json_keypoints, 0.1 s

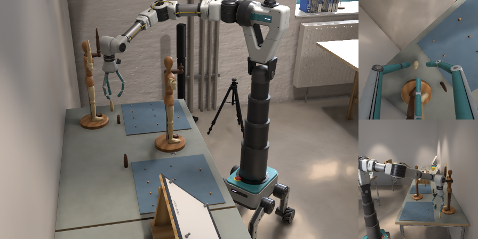R 518 -630 90, 0 1 -100, 34 94 1, 51, tips 0 -32 199, 28 16 199, -28 16 199. Base. Camera 1920 975 1050, -69 -56 -47, -63 78 0
{"arm": {"points": [518.3, -630.8, 210.1, 506.2, -663.6, 89.9, 530.4, -596.6, 90.3], "thumb": [0.0, -31.8, 199.3], "index": [27.8, 15.9, 199.3], "middle": [-27.8, 16.3, 199.1]}, "base": [0.0, 0.0, 0.000]}

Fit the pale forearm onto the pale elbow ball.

{"arm": {"points": [524.8, -637.0, 203.7, 513.5, -670.8, 83.7, 537.7, -603.7, 83.7], "thumb": [0.0, -31.9, 199.0], "index": [27.2, 15.3, 199.3], "middle": [-27.8, 16.4, 199.0]}, "base": [0.1, 0.1, 0.000]}
